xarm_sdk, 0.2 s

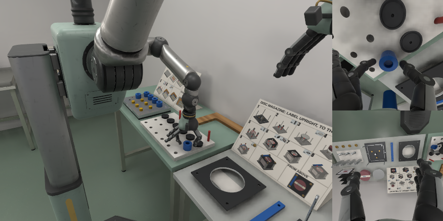R 402 -539 498, 0 0 -100, 0 100 0, 126, tips 0 -75 145, 23 74 147, 0 74 147, -23 74 147. L 434 -71 35, 0 0 -100, 71 -71 0, 54, tips 0 37 144, 23 -102 129, 0 -35 147, -23 -100 131. Base. Camera -68 -729 622, 45 77 -45, 87 -50 1
right.set_servo_cartesian([402.5, -539.0, 498.5, 179.9, -0.1, 180.0])
right.set_gripper_position(850)
right.move_thumb(0.0, -75.3, 145.1)
right.move_index(23.0, 73.6, 146.7)
right.move_middle(0.0, 73.6, 146.7)
right.move_ring(-23.0, 73.6, 146.7)
left.set_servo_cartesian([434.3, -70.8, 35.4, -179.7, 0.0, 45.2])
left.set_gripper_position(366)
left.move_thumb(0.0, 37.4, 144.4)
left.move_index(23.0, -102.4, 128.9)
left.move_middle(0.0, -34.6, 146.5)
left.move_ring(-23.0, -100.2, 131.4)
base.move(0.0, 0.0, 0.0)

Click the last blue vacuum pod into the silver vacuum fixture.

right.set_servo_cartesian([402.2, -539.0, 498.5, 180.0, -0.1, 180.0])
left.set_servo_cartesian([434.9, -71.2, 34.2, -179.9, 0.1, 45.2])
left.set_gripper_position(304)
left.move_thumb(0.0, 32.7, 144.4)
left.move_index(23.0, -102.3, 129.0)
left.move_middle(0.0, -30.4, 146.5)
left.move_ring(-23.0, -102.9, 128.7)
base.move(0.0, 0.2, 0.0)
